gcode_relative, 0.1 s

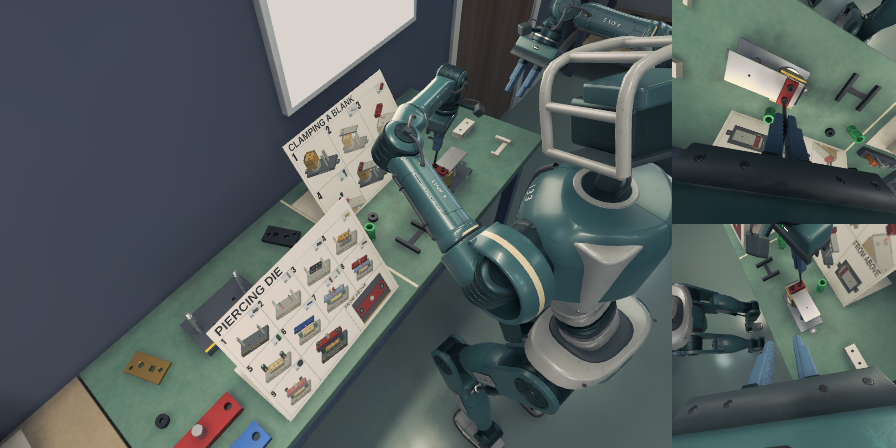R 418 -259 1108, -1 57 -82, 100 1 0, 26. L 483 -55 998, 6 6 -100, -43 90 2, 5. Base. Camera -170 618 1814, 57 -28 -77, -56 -82 -12

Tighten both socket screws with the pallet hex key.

T2 G91 G1 X-0.3 Y-0.5 Z0.0 A-0.1 B0.5 C-3.8 S0.0
